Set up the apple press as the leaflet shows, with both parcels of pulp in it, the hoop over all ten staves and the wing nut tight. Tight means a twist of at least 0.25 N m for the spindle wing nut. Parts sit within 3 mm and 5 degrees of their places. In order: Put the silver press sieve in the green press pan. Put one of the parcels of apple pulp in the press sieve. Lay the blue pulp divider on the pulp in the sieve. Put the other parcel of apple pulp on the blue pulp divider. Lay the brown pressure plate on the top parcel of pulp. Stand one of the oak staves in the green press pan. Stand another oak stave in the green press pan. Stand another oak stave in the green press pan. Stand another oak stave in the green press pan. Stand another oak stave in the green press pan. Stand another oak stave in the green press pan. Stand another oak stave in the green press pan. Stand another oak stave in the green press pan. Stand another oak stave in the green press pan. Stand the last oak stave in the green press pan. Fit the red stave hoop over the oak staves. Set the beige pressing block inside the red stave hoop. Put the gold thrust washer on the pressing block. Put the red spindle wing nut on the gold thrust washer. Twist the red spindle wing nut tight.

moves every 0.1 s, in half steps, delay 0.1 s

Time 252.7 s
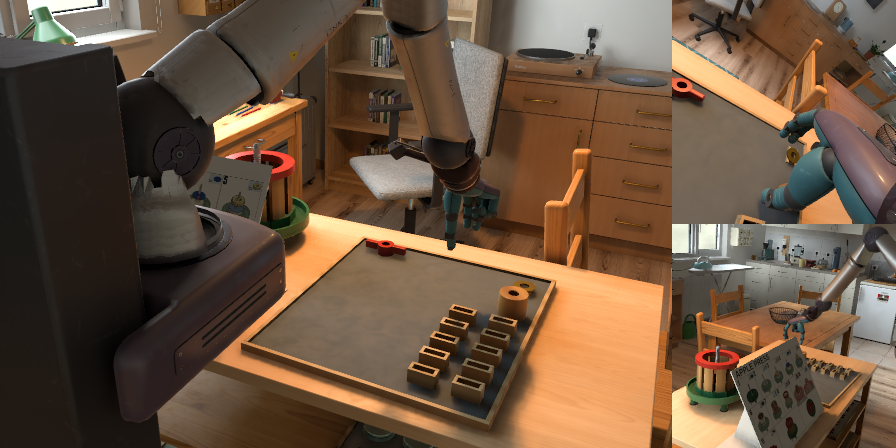C524 R559628520503600505559495581070t515504624i523589626m506589625r490540566l479539559e516504452

R603544438494540504500
R580542453495530502500
R549538470497520501500
R521528485
R507516492
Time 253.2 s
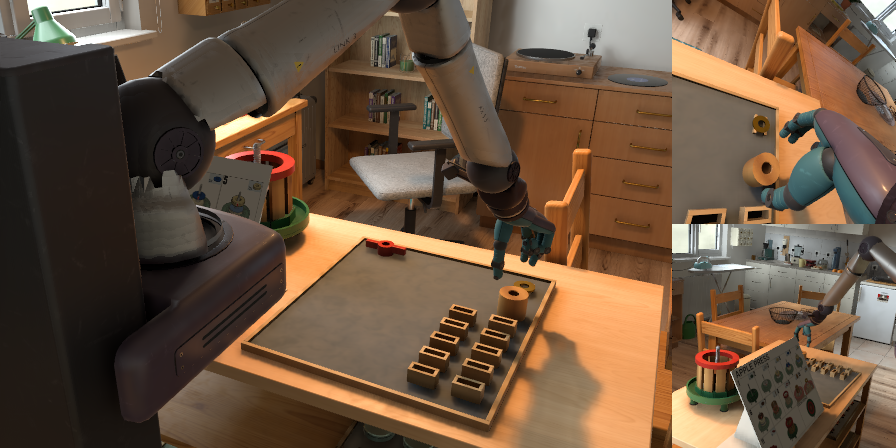C524 R578637509500600500577500564070t515504624i523589626m506589625r490540566l479539559e519513455

hold
hold
hold
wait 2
R496498498
R496500500
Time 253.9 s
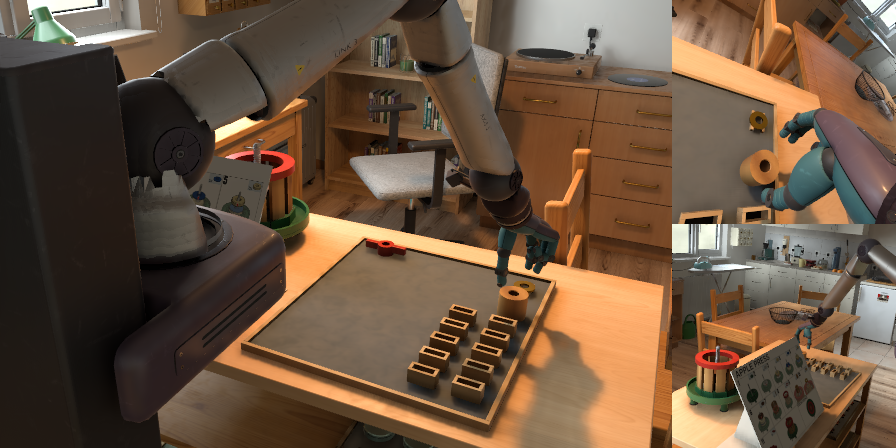C524 R580639508500600500578500562070t515504624i523589626m506589625r490540566l479539559e520515456

hold
hold
hold
R499516497
R497534497
R497548497
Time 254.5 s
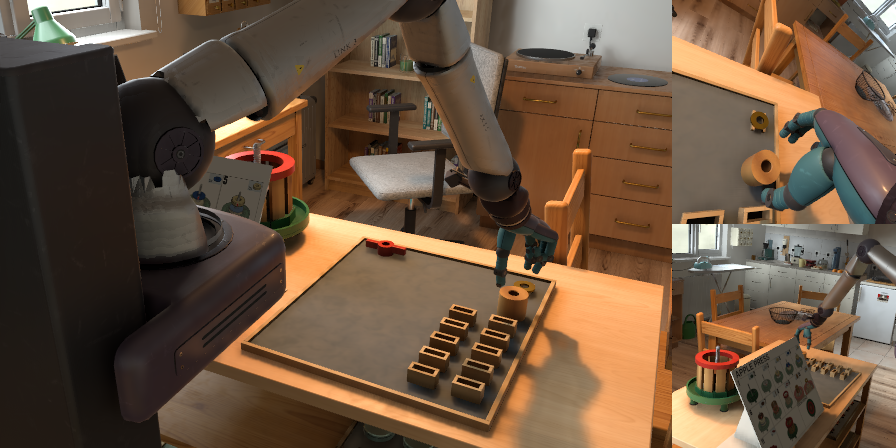C524 R579639508500600500578500562070t515504624i523589626m506589625r490540566l479539559e520516456

R499550497
R499542497
R499532497
R500518500
hold
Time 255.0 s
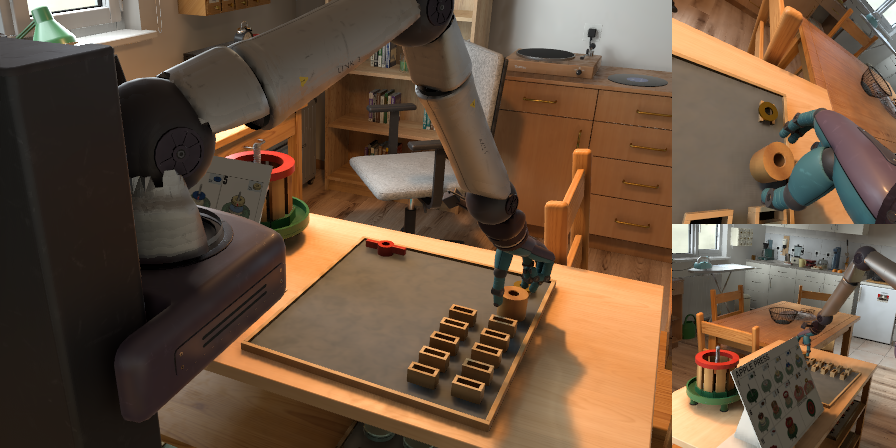C524 R579648508500600500578500562070t515504624i523589626m506589625r490540566l479539559e522523458

R498502499
hold
Rt500506500i500496500m500495500
hold
Ri500496500m500495500
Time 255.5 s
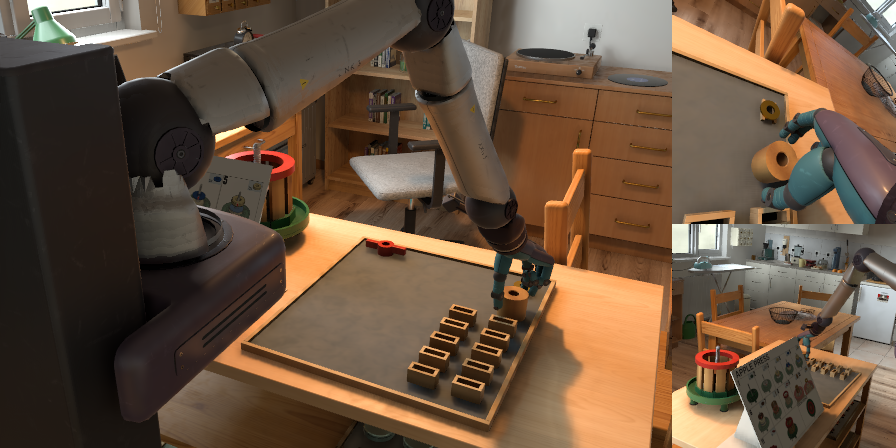C524 R579650508500600500578500562065t515506624i523587626m506587625r490540566l479539559e522524458

Rt500505500i501496500m500495500
Rt500505500i501496500m500495500
Ri500496500m500495500
Rt500504500i500495500m500495500
Rt500504500i500495500m500495500
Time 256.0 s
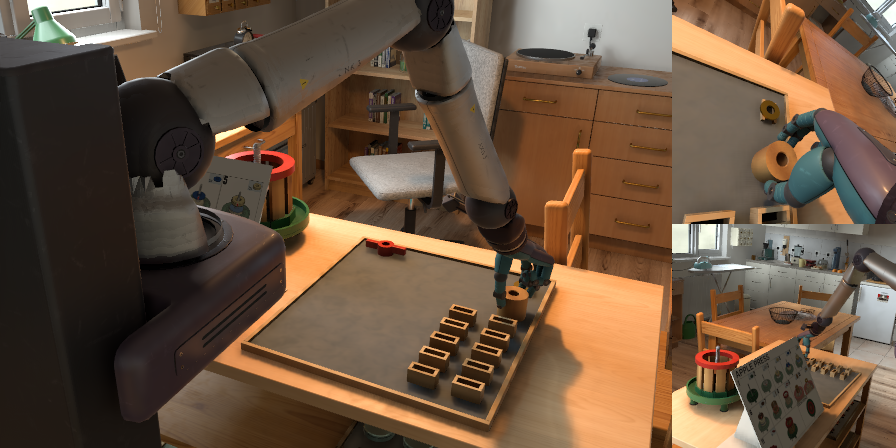C524 R579650508500600500578500562052t515514624i524581626m506579625r490540566l479539559e522524458

Rt500504500i500495500m501495500
Rt500504500i500495500m501495500
Rt500499500i500495500m500499500
Ri500494500
Rt500504499i500499499m500498499
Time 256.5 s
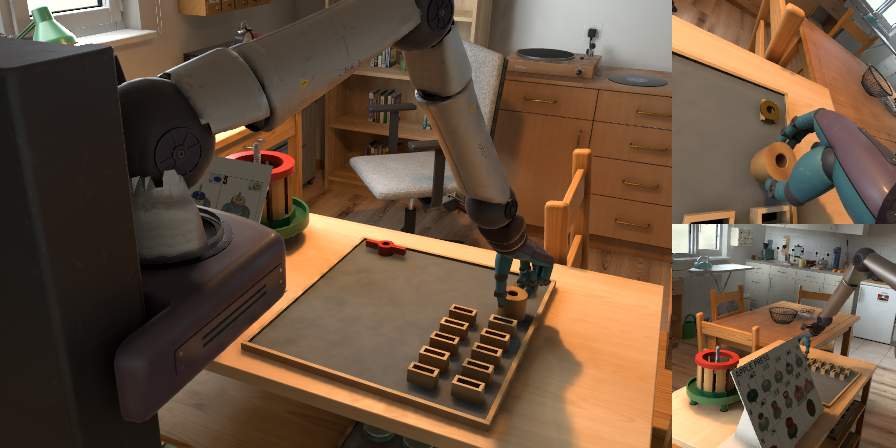C524 R579650508500600500578500562044t515515624i524574626m506575626r490540566l479539559e522524458

Rt501509499i499499499m500496499r500500497l500501498
Rl501500497
Rt501507500r500500497l501500497
Rt500506500i500497500r500500497l501501498
Rr500500497l500501498
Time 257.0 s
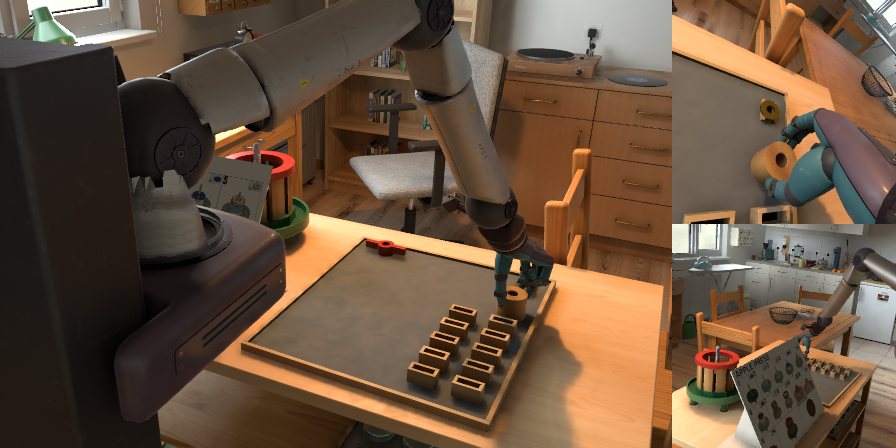C524 R579650508500600500578500562043t515517624i523575625m506575625r490540563l479539556e522524458

R499496497l500501498
R499484497
R499468497r500501499l500500499
R498446499
R498432499
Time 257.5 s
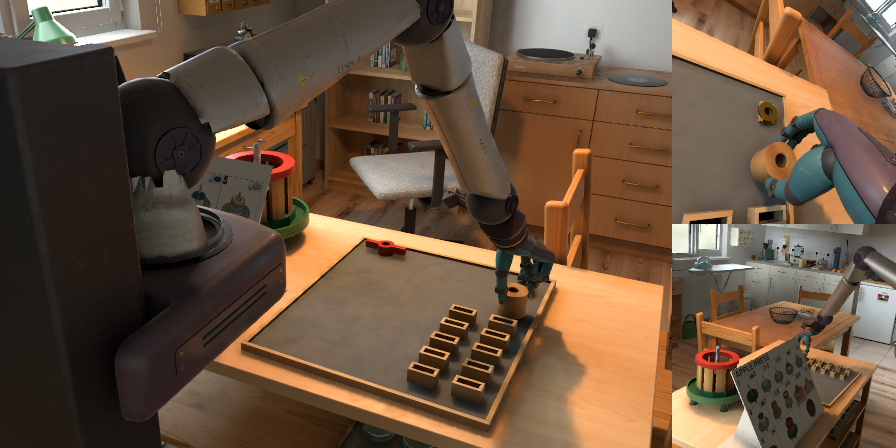C524 R579648508500600500578500562043t515517625i524574625m506574625r490540560l479540554e522523458

R498428499
R499438497
R498458499
hold
hold
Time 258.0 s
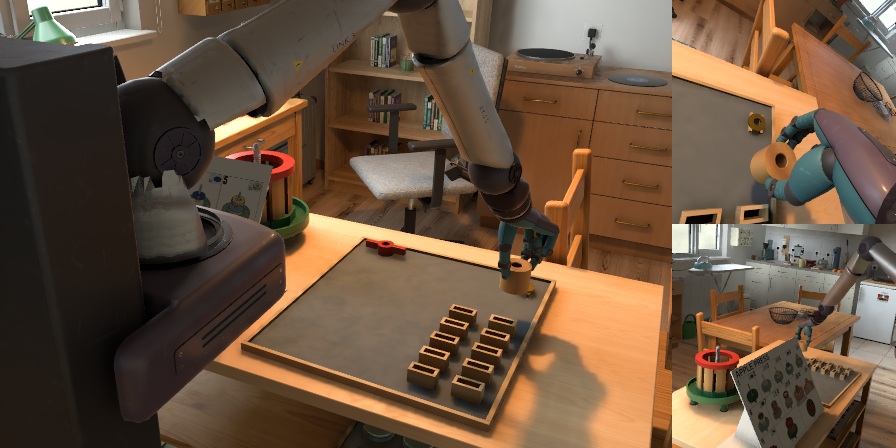C524 R579636508500600500578500562043t515517625i524574625m506574625r490541560l479540554e519513455

hold
hold
R484486508498498499500
R468476521498496499500
R440458540500494500500
R422446552500490500500
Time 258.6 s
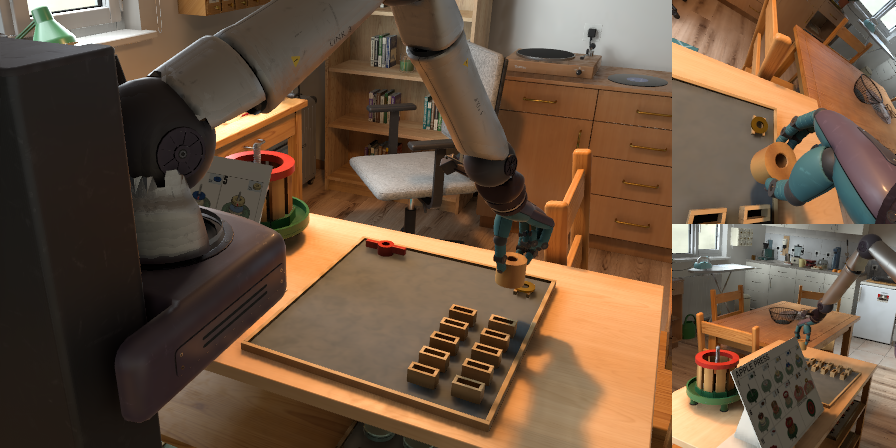C524 R576633510500600500577500563043t515517625i524574625m506574625r490541560l479540554e517511457

R407438563500488500500
R399434567500488500500
R396434570500488500500
R396434570500488500500
R395436572500486500500
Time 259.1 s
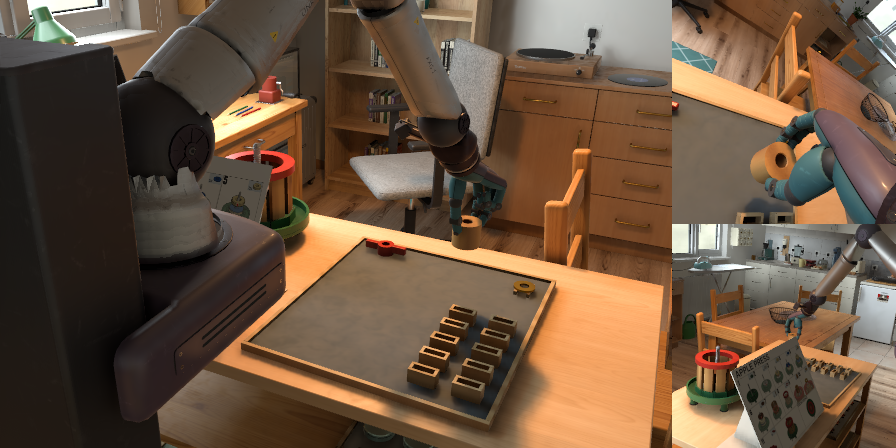C524 R557621524500600500572500569043t515517625i524574625m506574625r490541560l479540554e502501463

R395438572499486502500
R395438572499486502500
R395440572499486502500
R393442571500486500500
R392446573500486500500
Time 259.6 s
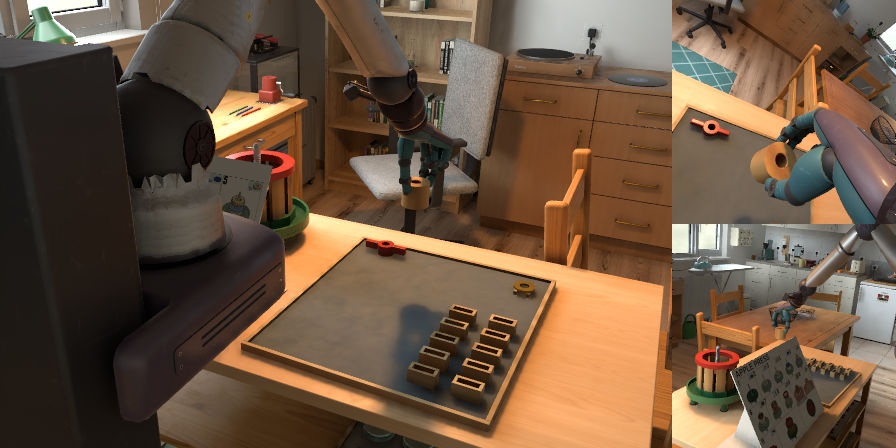C524 R537609537500600500566500575043t515517625i524574625m506574625r490541560l479540554e484493467

R391448572500488500500e427488514
R392450575500488500500
R392454575500486500500
R392458575500486500500
R389464576500486500500
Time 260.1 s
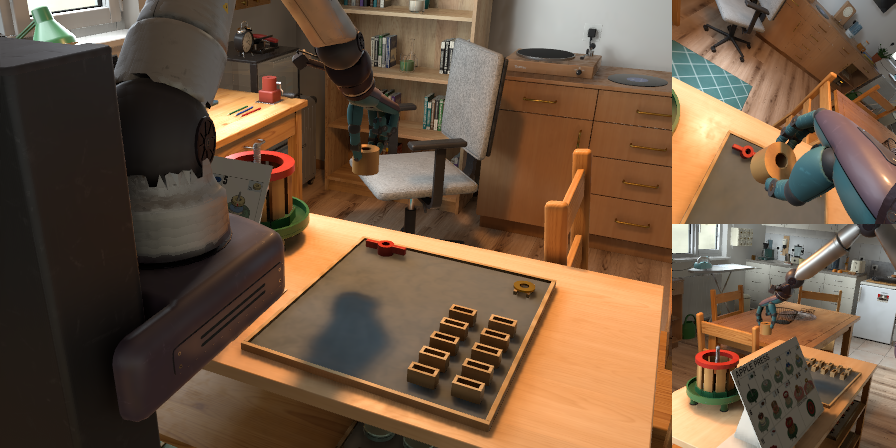C524 R515599553500600499558500581043t515517625i524574625m506574625r490541560l479540554e469490470

R386468577500486500500
R386476577500486500500
R386482579500486500500
R386488577499484502500
R386492577501484503500
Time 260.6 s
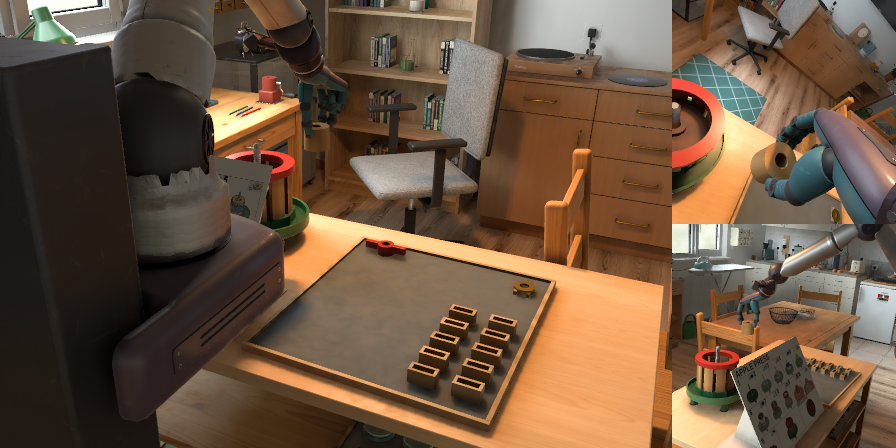C524 R491593569500600499550501587043t515517625i524574625m506574625r490541560l479540554e457493473

R386494577502486501500t499506499i500498500r499501499
R386494577502486501500
R392498573500486500500
R405504563500488500500
R435512543500492500500
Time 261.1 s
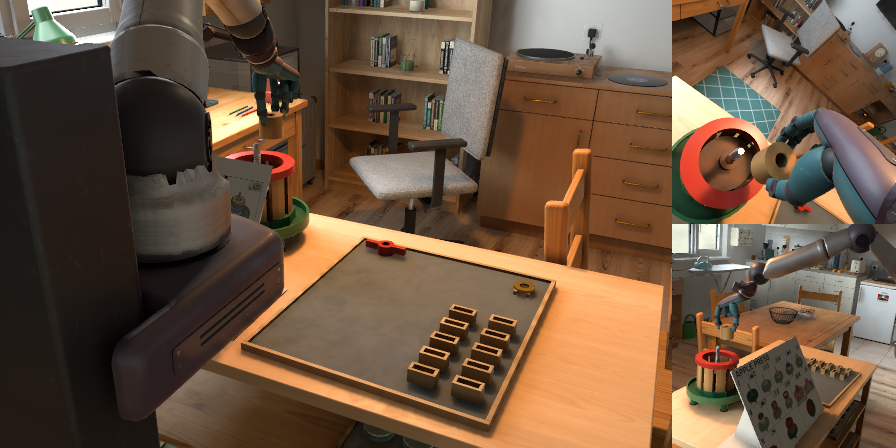C524 R468592586500600499540501592043t514517624i524574626m506575625r490542559l478540554e449502480

R460518523
R484514508502498501500
hold
R501500498
hold
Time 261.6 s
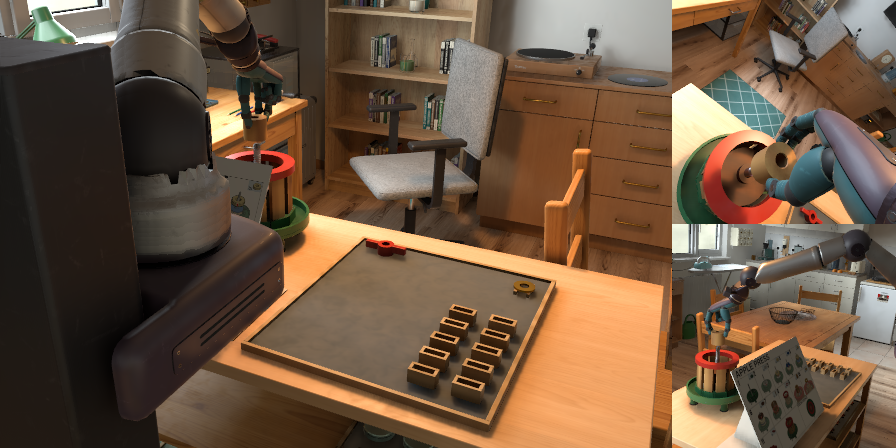C524 R459595592500600499537501593043t514517624i524574626m506575625r490542559l478540554e446509483

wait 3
R504496495
hold
Rt501506499
hold
hold
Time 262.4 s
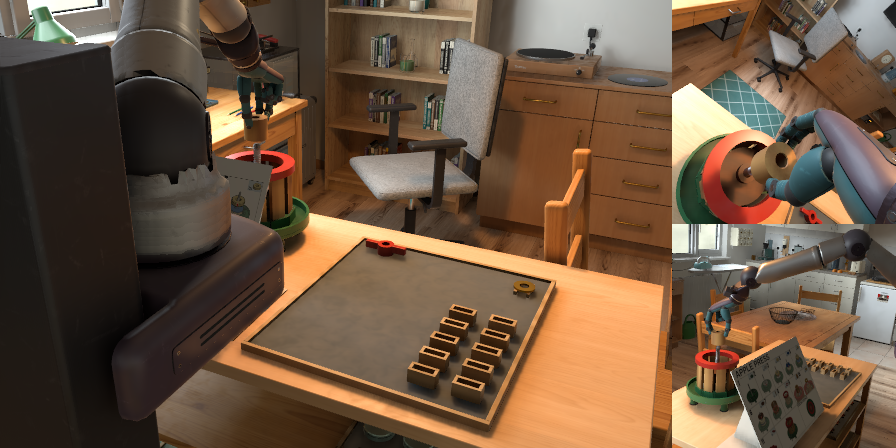C524 R459595592500600499537501593043t514517624i524574626m506575625r490542559l478540554e446509483

R501504498
R503512499
R503520497
R503524497
R502532496
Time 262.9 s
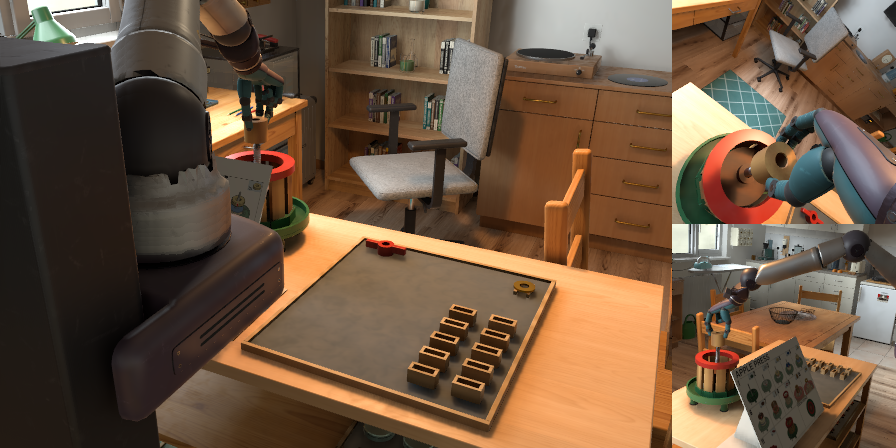C524 R459597592500600499537501593043t515517624i524574626m506575625r490542559l478540554e446510484

R502540496
R500554496
R501562498
R502562496
R501550498
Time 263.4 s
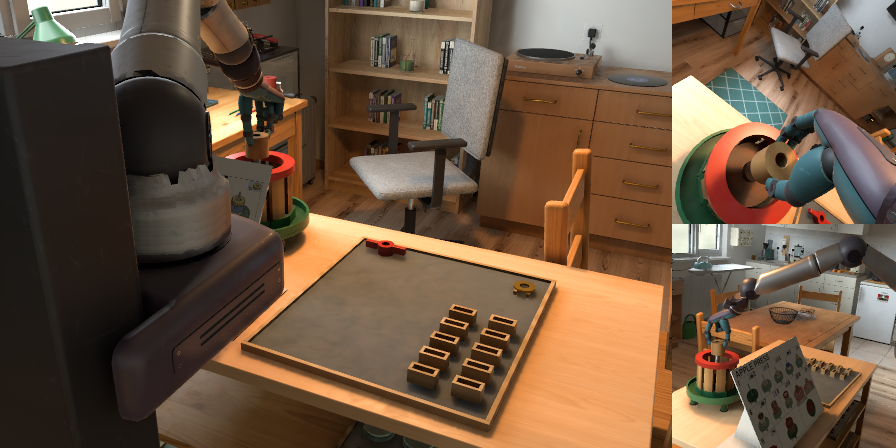C524 R459607592500600499537501593043t515517624i524574626m506575625r490542559l478540554e445515486

R502536496
R500526496
hold
hold
R502500496
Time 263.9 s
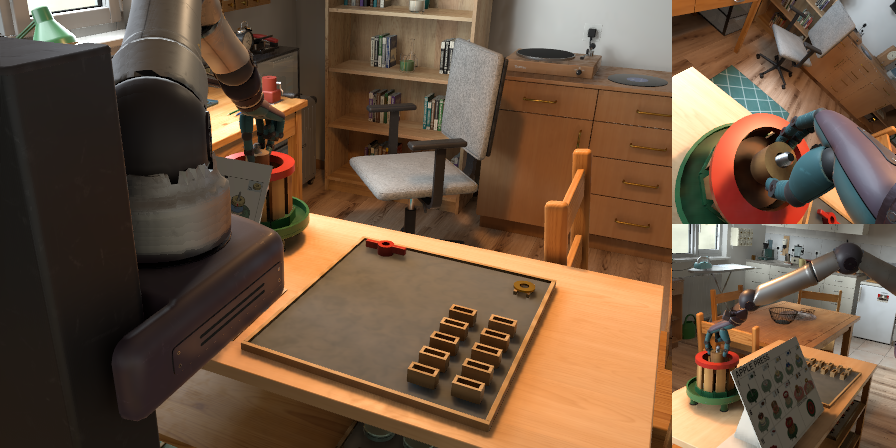C524 R459615592500600499537501593043t515517624i524574626m506575625r490542559l478540554e445520488

hold
hold
Rt500503500i500499500m500498500
Rt501500500i500499500m500499500
Rt500498500i500502500m500502500
Rt500496500i500505500m500504500
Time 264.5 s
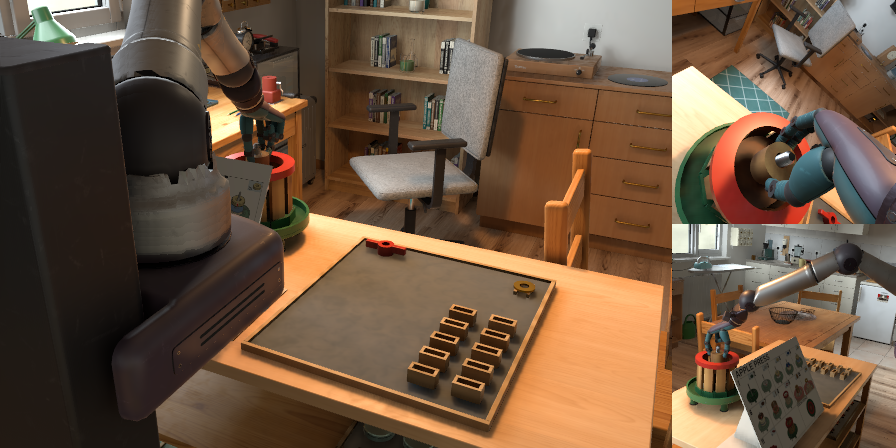C524 R459615592500600499537501593044t515516624i524575626m506575626r490542559l478540554e445520488

Rt500491500i500512500m500511500r500500502l500500501
Rt500492500i500509500r500500503l500499503
Rt500496500m500506500r500501503l501498503
Rr500500502l501499503
R504488495r500500502
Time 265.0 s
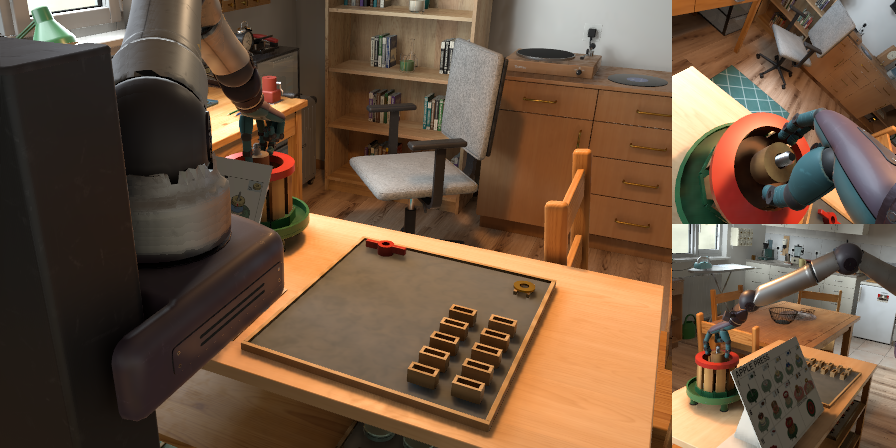C524 R459615592500600499537501593063t515508624i524585626m506585626r490542562l479539557e445520488

R509472493r500500502l500500502
R533464483r500500502
R566470466
R598488450500502500500r500499501
R617502440
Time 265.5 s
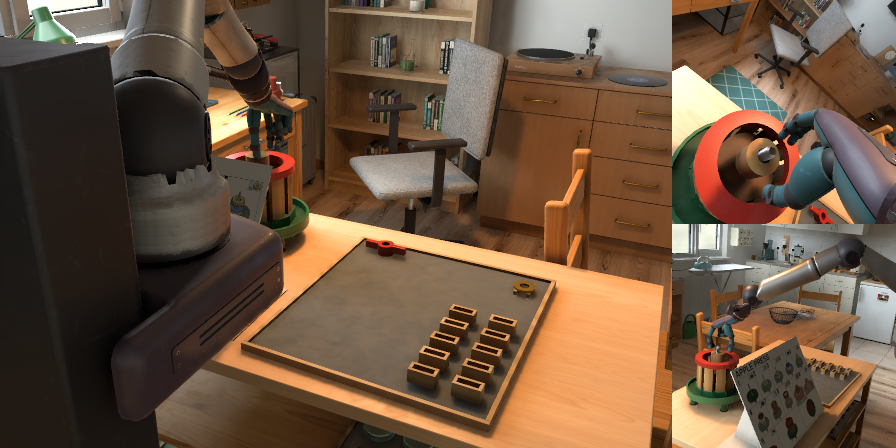C524 R466611589500600499537501593062t515508624i524585626m506585626r490542565l478539559e447515486

R623510438500504500500r500499501
R625512437
R623514436500504500500r500499501
R625516437
R625518437
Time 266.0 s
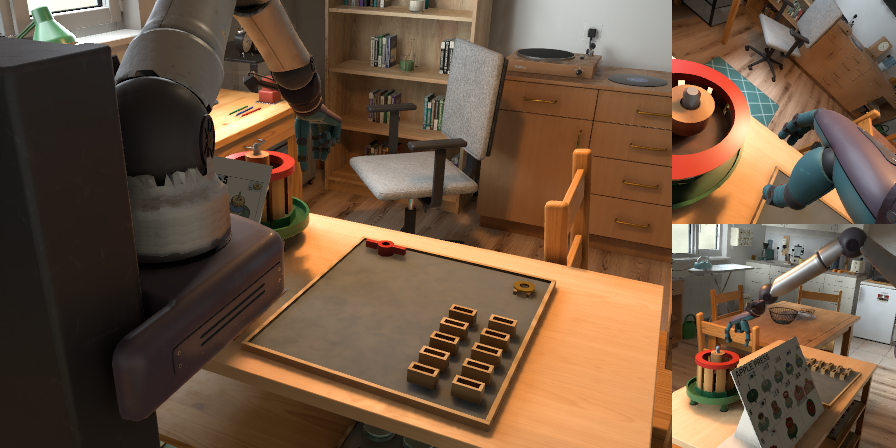C524 R489613578500600499539501592062t515508624i524585626m506585626r490541566l478539559e462507483

R625520437500502500500
R625522437500504500500
R625524437
R623528436
R625528437503502499500
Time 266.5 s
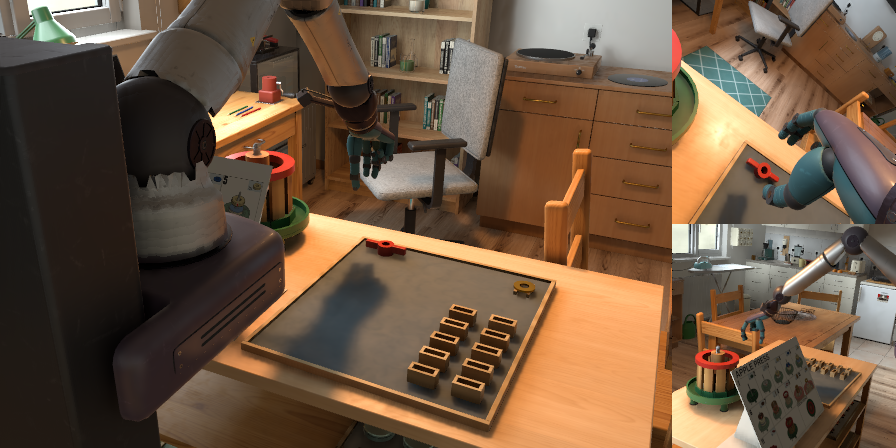C524 R517618564500600499541501591062t515508624i524585626m506585626r490540566l478539559e482506478

R623532438502504501500
R623534438
R620538439500504500500
R622538440
R620542439
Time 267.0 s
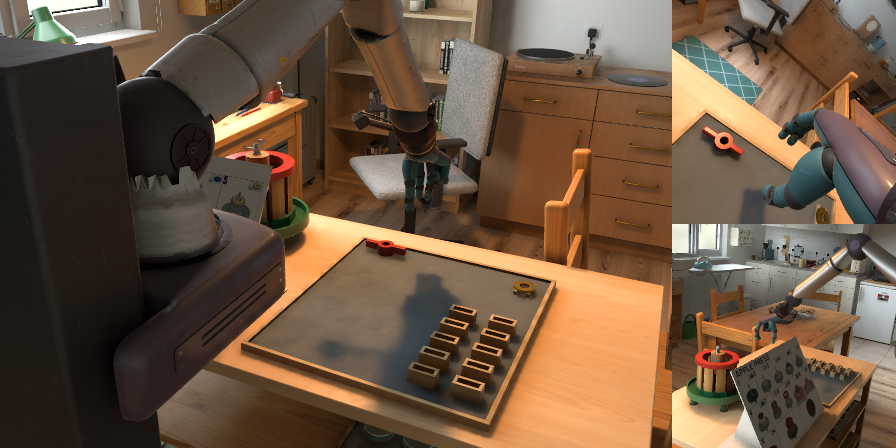C524 R542625552500600499543501590062t515508624i524585626m506585626r490540566l478539559e504511469

R620544439500502500500
R617544440502504501500
R617546440
R617546440503504499500
R617546440
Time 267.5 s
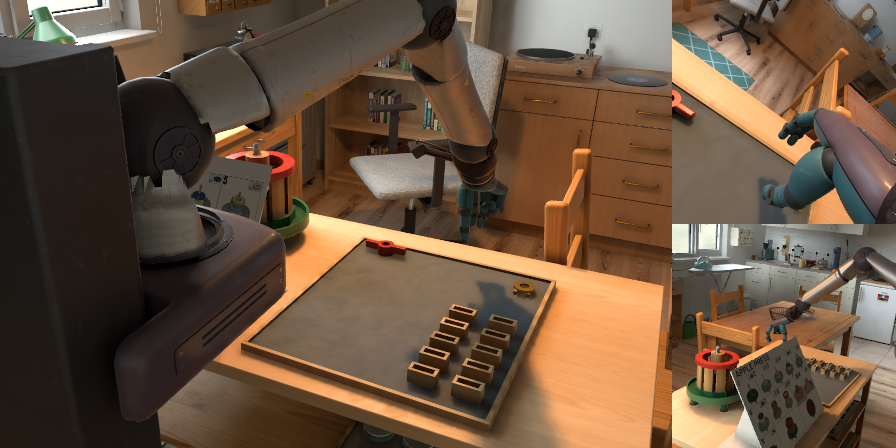C524 R567635541500600500544500590062t515508624i524585626m506585626r490540566l478539559e522524457

R612546442
R601548448500502500500
R579546459
R547540474500502500500
R523528486
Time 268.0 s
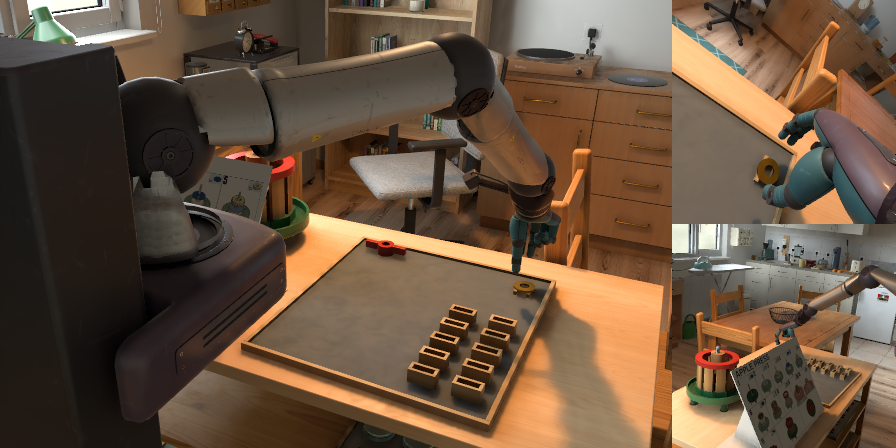C524 R589645530500600500546500589062t515508624i524585626m506585626r490540566l478539559e533542447

R507516494
hold
hold
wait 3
R496498500
R494498500
